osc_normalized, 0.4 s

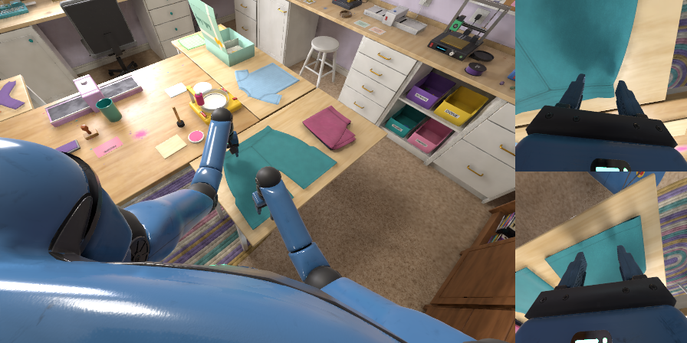R 404 87 58, 0 -1 -100, -68 73 0, 57. L 593 320 65, 0 0 -100, -54 84 0, 57. Base. Head 18 58. Camera 96 22 824, 50 16 -85, 31 -95 0

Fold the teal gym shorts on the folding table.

[-0.161, 0.169, -0.019, 0.001, 0.000, 0.108, -0.05, 0.002, 0.061, -0.054, 0.001, -0.007, 0.082, -0.05, 0.000, 0.000, 0.000, 0.000, 0.000]
